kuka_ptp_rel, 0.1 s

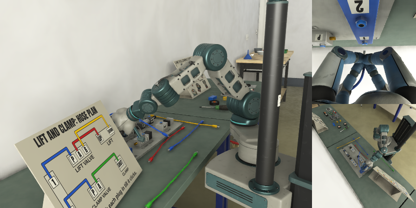R joints 38 -113 34 97 42 10 -11, 541 333 94, 75 24 -61, 20 80 56, 5, tips 0 -10 152, 7 0 151, 0 14 154, -13 0 154. Torso joints 543. Base. Camera -464 916 521, 74 -62 -26, -65 -76 -3

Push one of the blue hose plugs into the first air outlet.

PTP_REL {A1 -0.21, A2 -0.23, A3 0.73, A4 0.13, A5 0.57, A6 -0.59, A7 0.48}
GRIP(0.0)
